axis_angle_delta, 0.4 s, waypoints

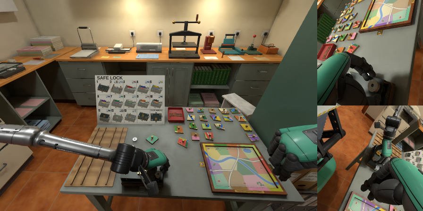R 296 -259 1083, 0 0 -100, -2 100 0, 0, tips 16 63 116, 25 50 126, 5 40 120, -10 41 64, -22 40 57. L 362 44 878, -1 0 -100, -72 69 0, 34, tips 15 -22 124, 24 -71 125, 7 -72 126, -10 -40 66, -21 -39 59. Base. Head 6 34. Camera 111 11 1396, 80 9 -60, 11 -99 0

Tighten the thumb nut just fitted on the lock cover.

right position: 0.0 -0.1 -0.1; thumb: -0.1 -1.5 0.7; index: -0.1 -0.2 -0.1; middle: 0.1 0.9 0.5; ring: 0.0 0.0 -0.1; little: 0.0 0.0 0.0
left position: 0.1 -0.1 0.0; rotation: 0.00 -0.01 1.00 44.6; gripper: 3.4; thumb: 0.0 0.0 0.0; ring: 0.0 0.0 0.0; little: 0.0 0.0 0.0
base: 0.0 0.0 0.0
